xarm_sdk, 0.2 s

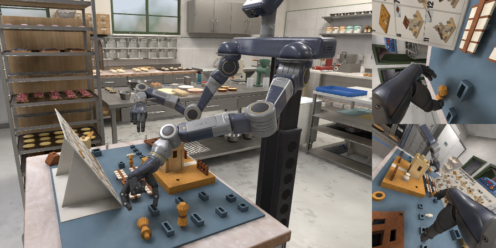R 522 -294 1022, 13 28 -95, 40 86 31, 96, tips 15 -12 123, 23 106 124, 6 106 125, -10 40 66, -21 39 60. L 715 254 968, 15 62 -77, -97 24 1, 61, tips 15 -8 124, 24 -85 125, 6 -85 125, -10 -40 66, -21 -39 59. Base. Camera 954 981 1448, -45 -85 -28, -88 47 1
right.set_servo_cartesian([522.0, -293.8, 1022.1, 161.9, 0.1, 154.9])
right.set_gripper_position(850)
right.move_thumb(15.1, -12.3, 123.0)
right.move_index(23.3, 105.6, 124.3)
right.move_middle(5.9, 106.2, 125.3)
right.move_ring(-9.8, 40.4, 66.1)
right.move_little(-21.5, 38.6, 60.3)
left.set_servo_cartesian([714.9, 254.5, 968.4, 179.0, 39.3, -104.8])
left.set_gripper_position(544)
left.move_thumb(14.8, -8.3, 124.0)
left.move_index(24.1, -84.6, 125.2)
left.move_middle(6.4, -85.0, 125.1)
left.move_ring(-9.7, -40.2, 65.9)
left.move_little(-21.5, -38.9, 59.2)
base.move(0.0, 0.0, 0.0)

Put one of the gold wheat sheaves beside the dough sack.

right.set_servo_cartesian([521.9, -293.6, 1022.1, 161.9, 0.1, 154.9])
right.move_thumb(14.9, -11.9, 123.1)
right.move_index(23.1, 105.6, 124.2)
right.move_ring(-9.9, 40.6, 66.1)
right.move_little(-21.3, 38.6, 60.1)
left.set_servo_cartesian([716.5, 257.8, 963.1, 179.9, 42.3, -100.7])
left.set_gripper_position(547)
left.move_thumb(14.8, -8.2, 123.9)
left.move_index(24.1, -84.8, 125.2)
left.move_middle(6.4, -85.2, 124.8)
left.move_ring(-9.8, -40.1, 65.9)
left.move_little(-21.3, -38.9, 59.3)
base.move(-0.1, 0.0, 0.0)
